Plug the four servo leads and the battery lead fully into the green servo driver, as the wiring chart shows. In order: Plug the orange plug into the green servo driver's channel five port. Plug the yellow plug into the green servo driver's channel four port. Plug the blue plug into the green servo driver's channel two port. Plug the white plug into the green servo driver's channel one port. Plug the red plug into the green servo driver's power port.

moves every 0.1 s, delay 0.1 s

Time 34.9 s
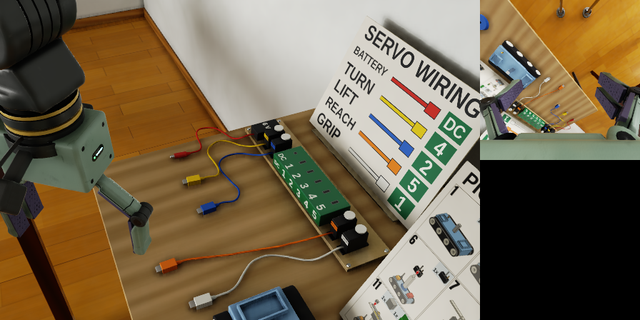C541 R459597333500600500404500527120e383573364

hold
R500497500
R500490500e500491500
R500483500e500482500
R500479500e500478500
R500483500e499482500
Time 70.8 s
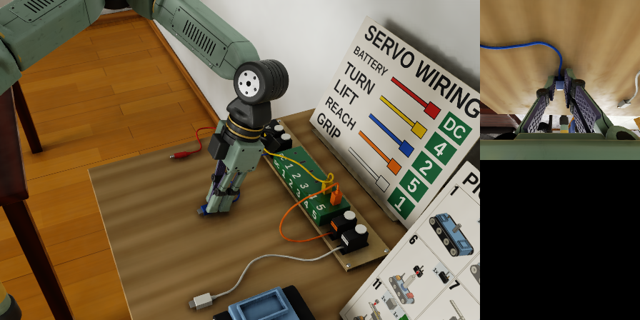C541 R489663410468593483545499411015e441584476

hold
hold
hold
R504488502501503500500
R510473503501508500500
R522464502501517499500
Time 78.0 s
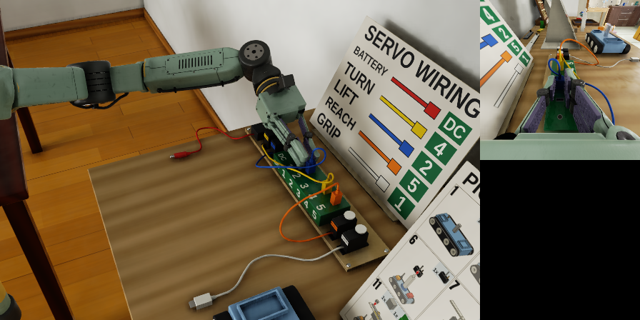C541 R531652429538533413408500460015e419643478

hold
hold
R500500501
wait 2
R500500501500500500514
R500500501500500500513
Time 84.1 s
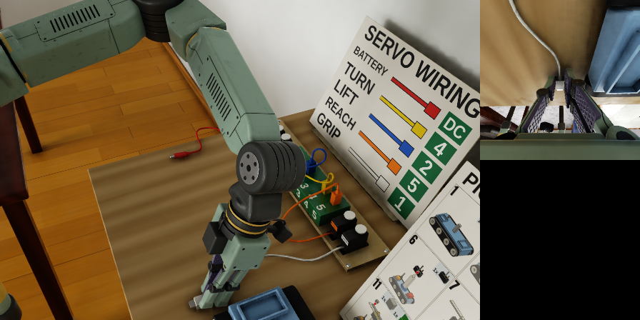C541 R489663360466593487536500407015e468584445

hold
R503486505500502499500
R508471511500504498500
R516463523501506497500
R523465535502508496500
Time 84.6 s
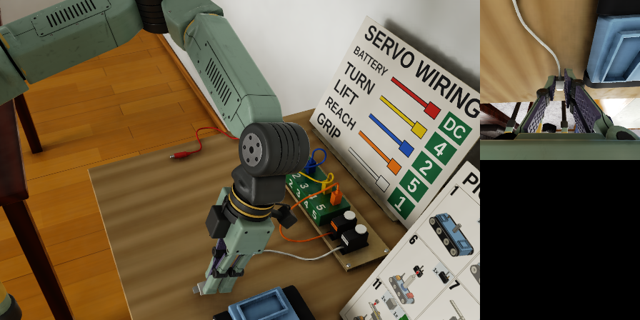C541 R493653365469594489531499405015e465579447

R529470543502510495500
R532474547502512494500
R533478550502515492500
R533480552502517489500
R532483553501519484500
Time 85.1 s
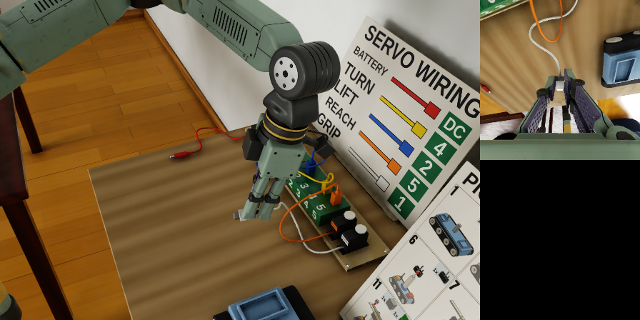C541 R510639391481598498507499400015e457572456

R532485553500521481500
R530488549498523478500
R526491542496524477500
R520495535494523477500
R515497530491522478500
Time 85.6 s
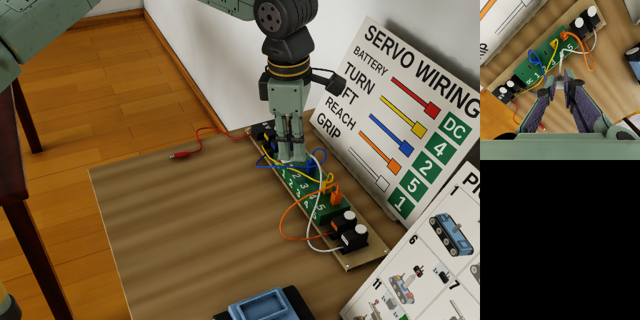C541 R524633415518598493465499406015e441574473

R511500528489523478500
R508503525487522478500
R506506522485521479500
R504508521483522480500
R502509518481521482500
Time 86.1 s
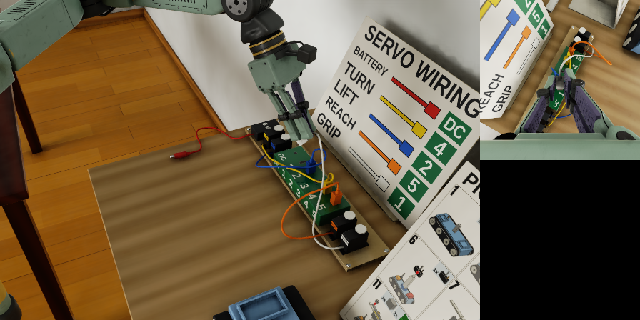C541 R529635428543579456430499428015e420601489

R501512516480520483500
R500516513479519484500
R500519511479518486500
R498522508482515489500
R497522505486511492500
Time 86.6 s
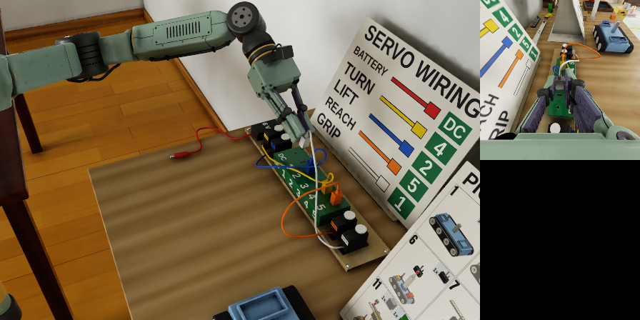C541 R529642435540546421411499454015e415630485

R498513502493505496500
R500505500498502499500
R500500499
hold
hold
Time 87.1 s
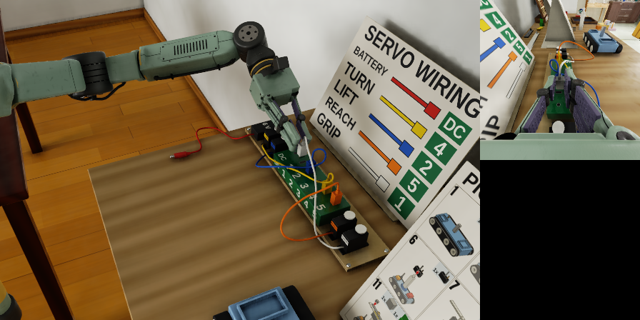C541 R528647436536536414408499461015e417639481

hold
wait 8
R502503500500499500500
R503506500
R503507500
R501506500
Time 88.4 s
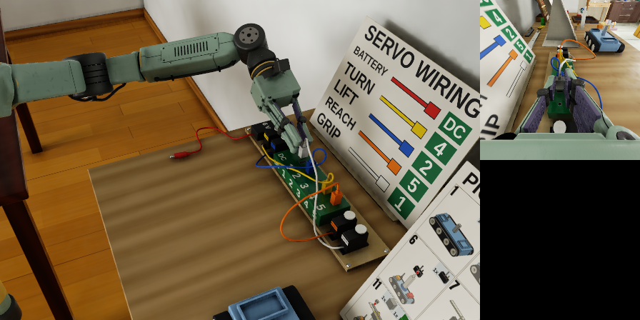C541 R529649436537536414408499460015e417640480

R501505500
R501505501
R501505501
R501506501501500501500
hold
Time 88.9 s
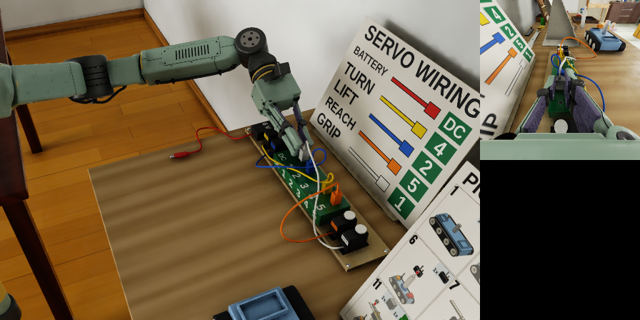C541 R529650436537535414408499460015e418641480

hold
hold
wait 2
R502505501
R502507501
R501509500
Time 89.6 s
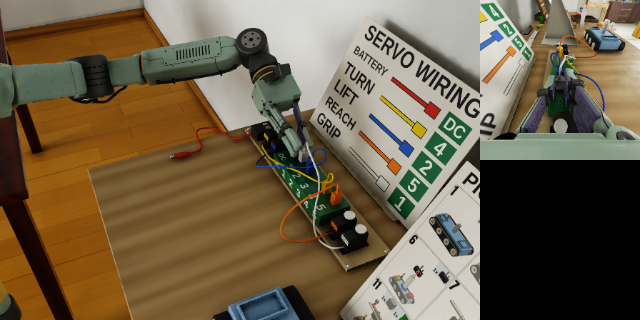C541 R529651436536536414408498461015e418641479

R501510500
R501509501
hold
R502508500
R502508500
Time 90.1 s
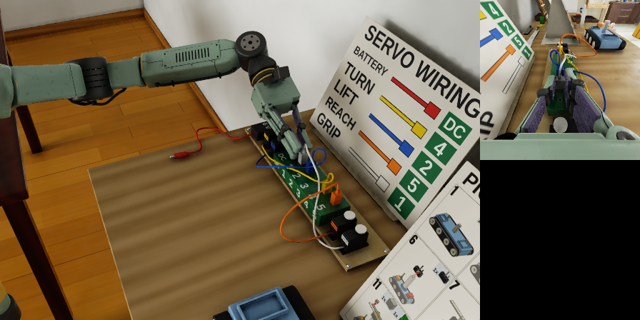C541 R529652436536535414408499461015e417642479

hold
hold
hold
R502504500
R502500499
R502499499
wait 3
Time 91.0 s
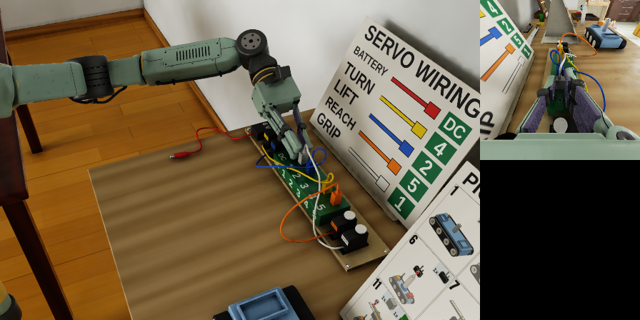C541 R529652435536537414408498461015e418641480

hold
R502500500500499499514
R502500500500499499513
hold
hold
hold
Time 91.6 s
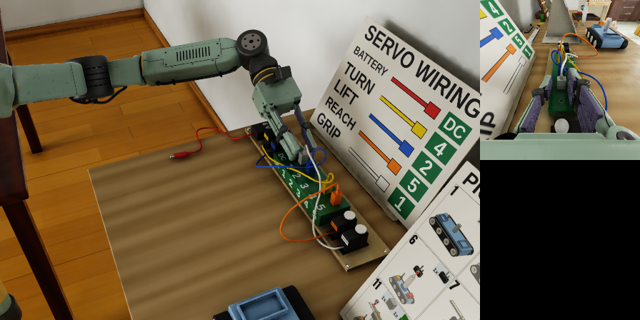C541 R529652435537537415408499460028e418641479

hold
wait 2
R496496509
R492491518500500501500
R489482525502496506500
R487474526505491512500
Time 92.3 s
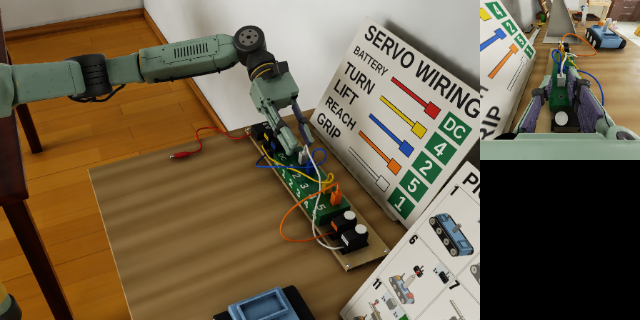C541 R528650439537537415408499460028e416640481

R483469523508485518500
R481470515510481523500
R479475508511480525500
R477479504512479527500
R474485501511480526500
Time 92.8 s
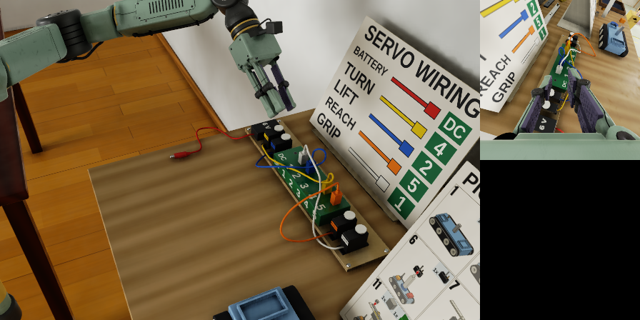C541 R519635449541563434428478434028e405617491

R471487499511479526496
R468492498511479526500
R464495497511479527500
R460500497511480527500
R457505498511480526500
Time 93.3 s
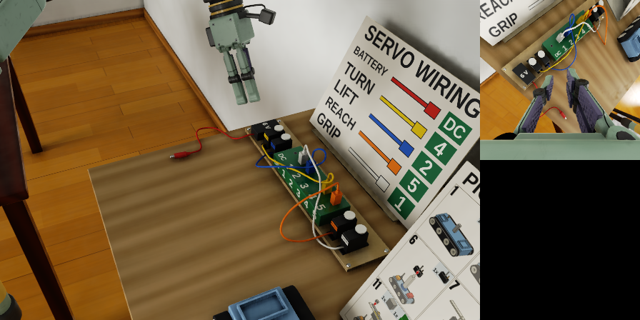C541 R500630449520592467478471407024e400580491

R453516498511480525500
R450527497510481524500e499487496
R454538497507485519500e499510503
R464544497505490514500e500516505
R478542497503494509500
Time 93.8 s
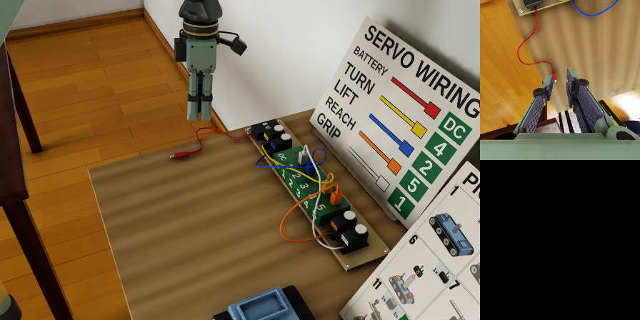C541 R475643448489598486519488402024e399575490

R490535498502497505500
R497519499
hold
R500500500500500500500
hold
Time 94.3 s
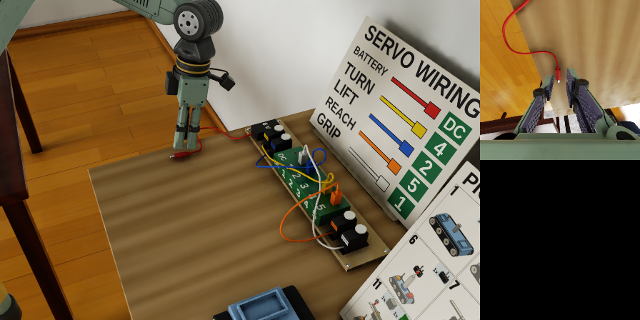C541 R471655447483598488523492403024e400578491

hold
R501507501500498500500
R502515503500496500500
R502517503500497500500
R501515502
R500511501
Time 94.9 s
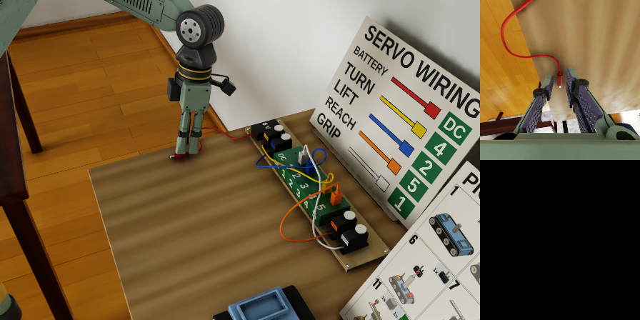C541 R472661448483598487527492404024e401581491

R500508501
R500505501
R500503500
hold
R500501500500500500476
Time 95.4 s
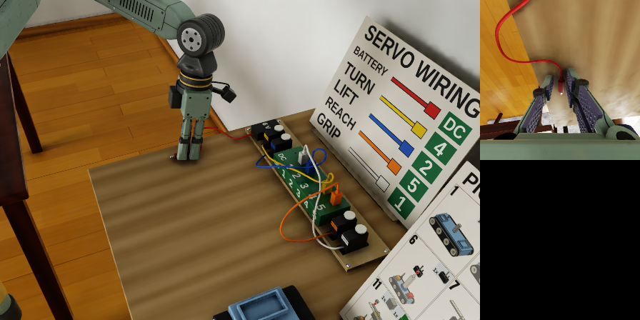C541 R472664448483598487527492404024e402582491

hold
hold
hold
hold
hold
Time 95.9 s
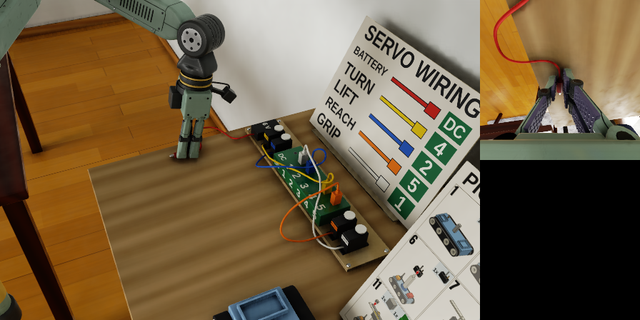C541 R472664448483598487527492404011e402582492

R500501500
hold
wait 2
R505487499500502500500
R512472498501506499500
R525462496501513498500
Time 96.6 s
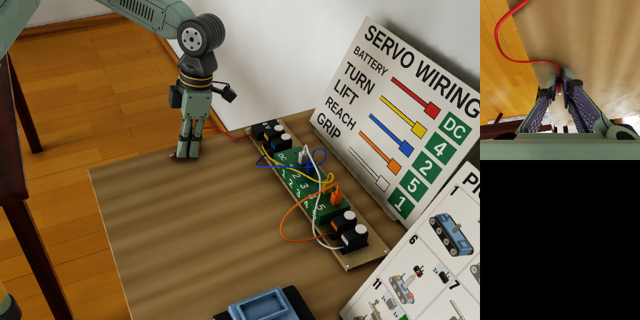C541 R473660448483598488525492403011e403580491

R538460494502519498500
R545466491502525497500
R547472489501529496500
R544478490501531495500
R540483492501532495500
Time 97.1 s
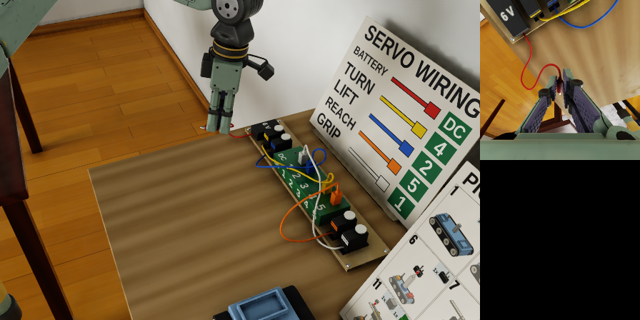C541 R494642444485599496482494402011e423575483

R536487493500532495500
R534491494499531495500
R531494496499531495500
R527496498499531494500
R524497498497531494500
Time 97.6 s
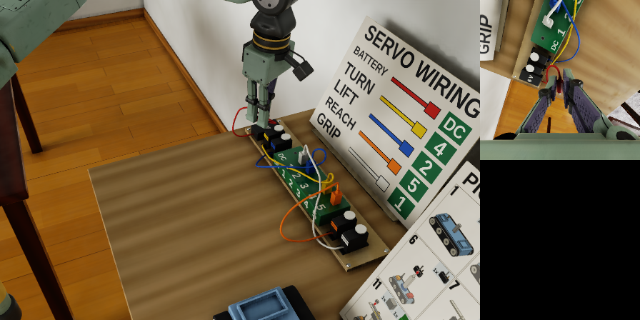C541 R513636441494600502430497428011e435578478

R523498499495530494500
R521500500488525492500
R519501502480519490500
R514502504474511488500
R510502504471504488500
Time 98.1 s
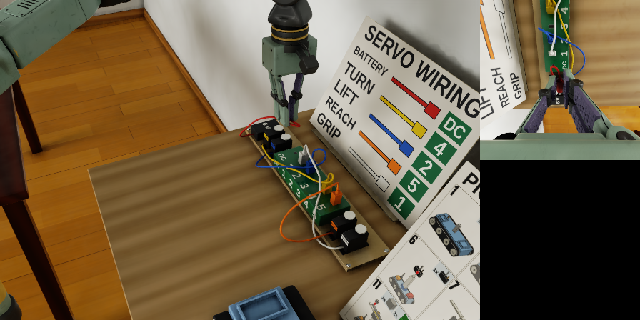C541 R524636441506598480406499467011e434590482

R506503503470500489500
R505505502469499490500
R503507502469499489500
R502509502470498489500
R500511501470497489500
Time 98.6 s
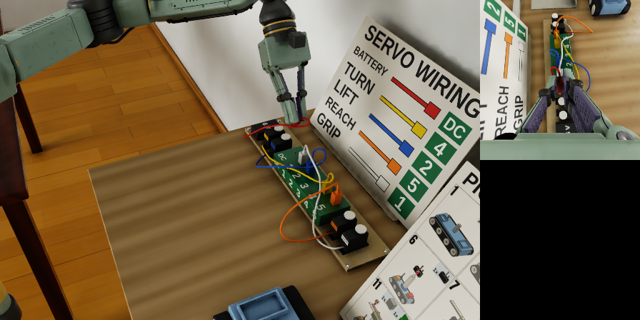C541 R527638442524569432405500468011e423618486

R500513500470496489500
R499515499472493489500
R497517498476490490500
R496513498485487493500
R496508498494485497500
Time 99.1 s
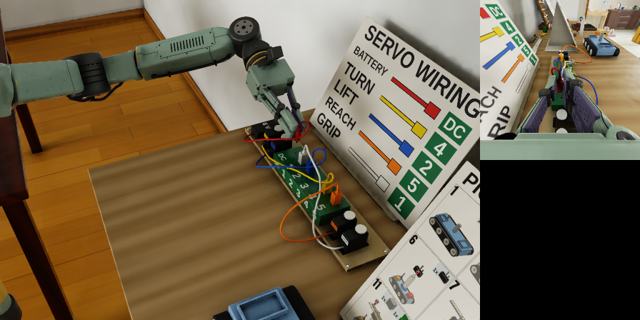C541 R526646442543523413411500455011e410648478

R497503499499490499500
R499501499
hold
hold
hold
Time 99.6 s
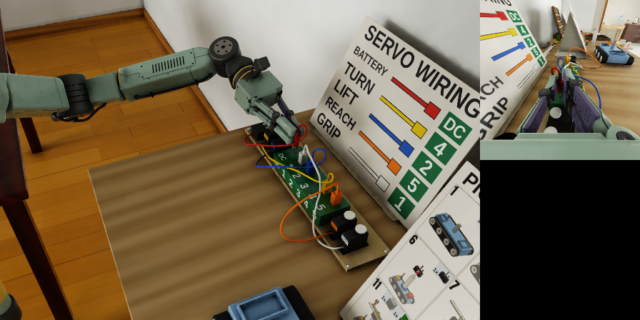C541 R525647441554520418416500445011e405652477

R499501500500500501500
R499503500500500502500
R500504500
R500504500500500501500
R500504500
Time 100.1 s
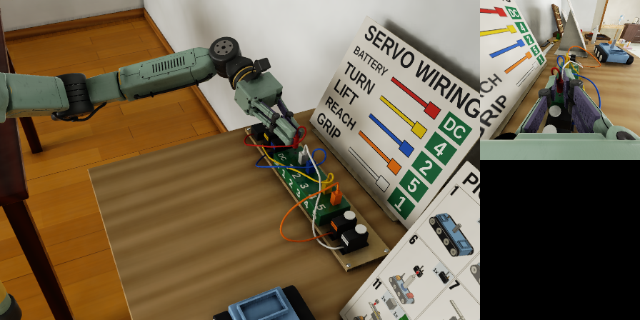C541 R525649441553521418416498445011e405651477

R500504501
R500504501
R501504500
hold
hold
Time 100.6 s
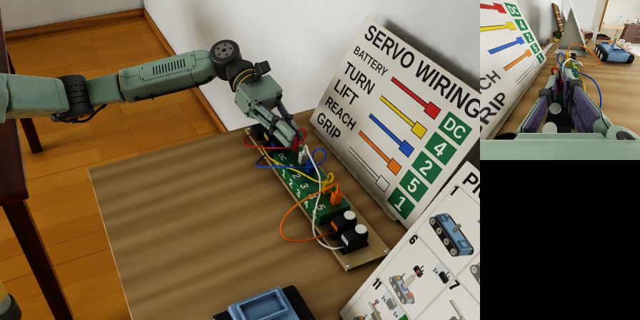C541 R525650442553521418416498445011e405652477

hold
hold
hold
R500503501
R499506501
R500507501
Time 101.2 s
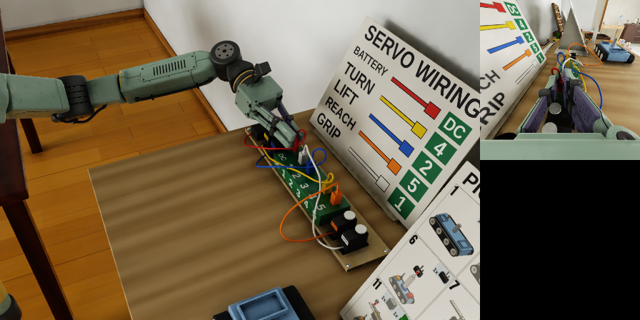C541 R525651441553520418416498445011e405653476

R500507500
R500507500
R500506500
R500505500
hold
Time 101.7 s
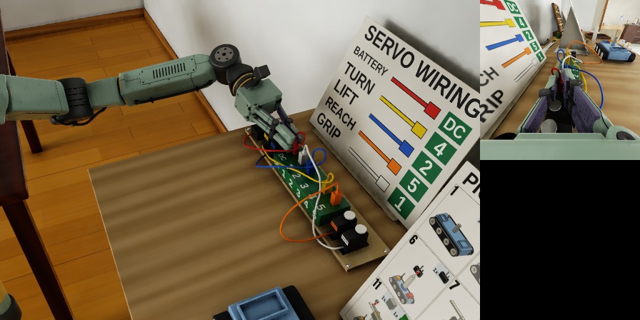C541 R525652442554520418417499445011e404653476

hold
hold
hold
R500501500
R500498500
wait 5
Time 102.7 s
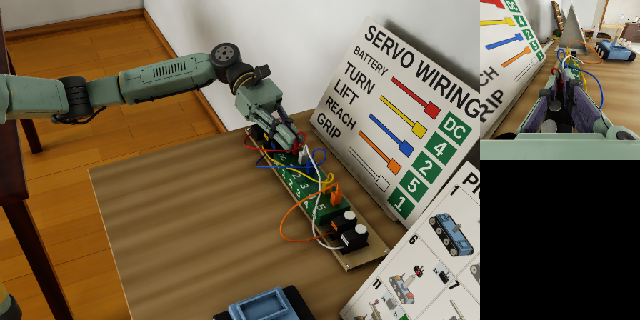C541 R525652441553521418416498445011e405653476

R500498501499500500514
R500498501499500500513
hold
hold
hold
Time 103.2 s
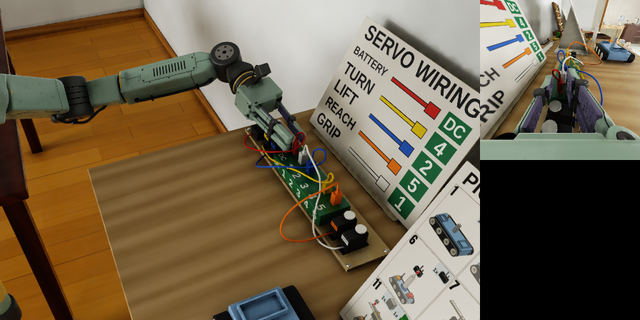C541 R525651442553521418416498445024e405653476

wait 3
R496498505
R491495512
R485488521
R479482525
R474471522
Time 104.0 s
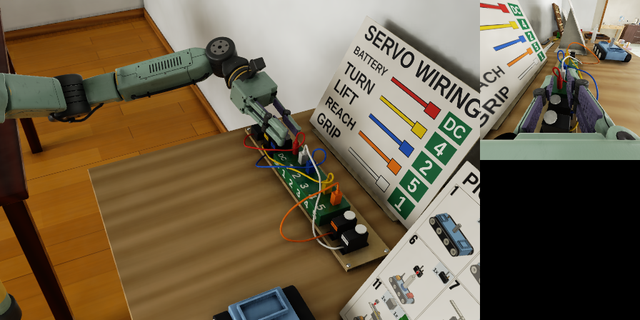C541 R521648448554521418417498445024e400651478

R472462513500500500531
R475457502
R479458494500501500500
R484466491
R489477491
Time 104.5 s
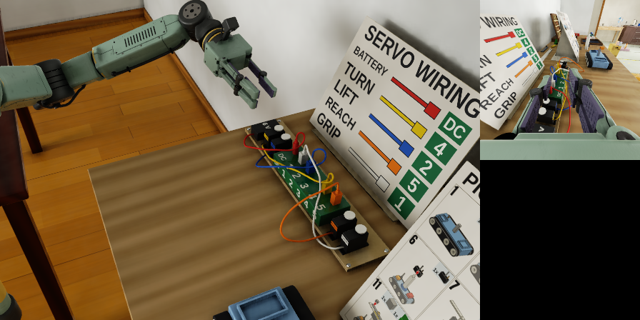C541 R508628451554521418417498445040e391644483

R494488494
hold
R500500500
hold
hold
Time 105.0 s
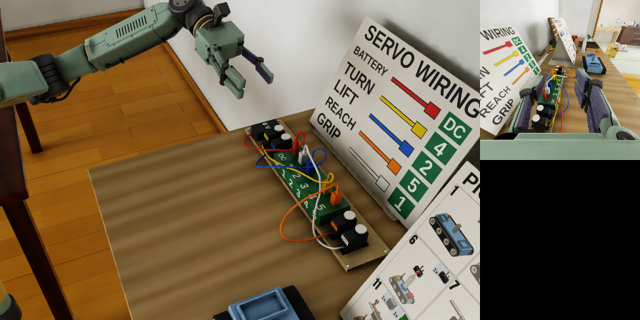C541 R505623449553521418416498445055e390644483

hold
hold
hold
hold
hold
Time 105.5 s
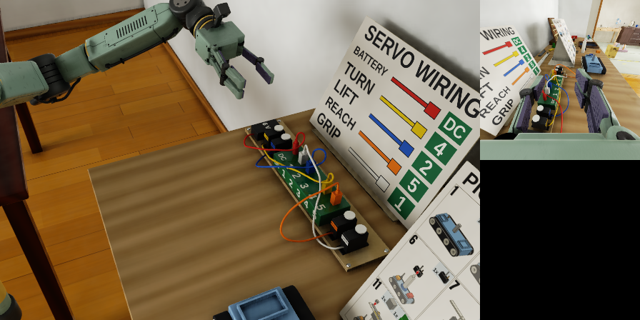C541 R505623449553521418416498445055e390644483

hold
hold
hold
hold
hold
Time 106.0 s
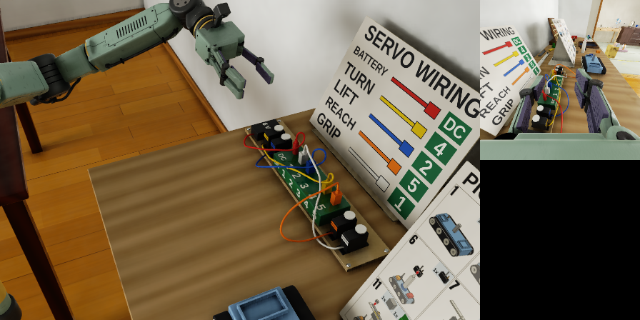C541 R505623449553521418416498445055e390644483

done
